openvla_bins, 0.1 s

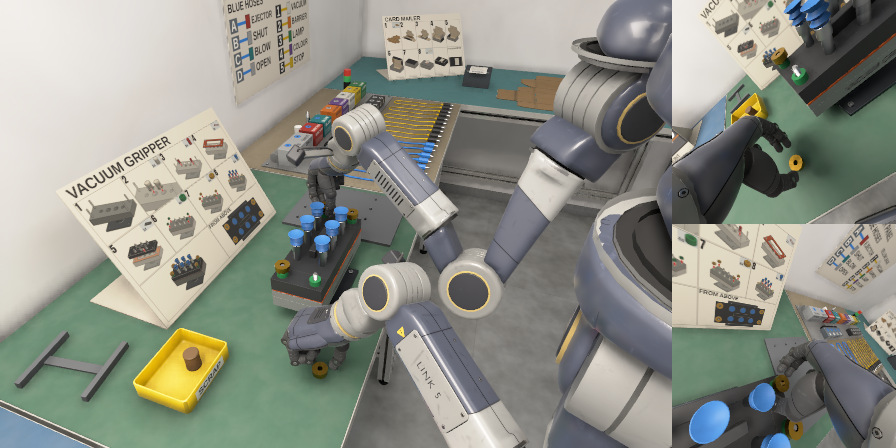R -26 -40 882, -1 82 58, -42 -52 74, 35, tips 15 22 124, 24 71 125, 6 72 125, -10 40 61, -22 40 55. L -28 216 680, 0 82 58, 92 23 -32, 36, tips 16 -21 124, 24 -72 126, 6 -73 125, -10 -40 66, -21 -39 60. Base. Camera 1411, 0 -82 -57

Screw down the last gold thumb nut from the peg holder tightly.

128 128 128 128 126 126 96 128 128 128 128 128 128 128 128 128 128 128 128 128 128 128 128 128 128 128 128 128 97 128 128 128 128 128 128 128 128 128 128 128 128 128 128 128 128 128 128
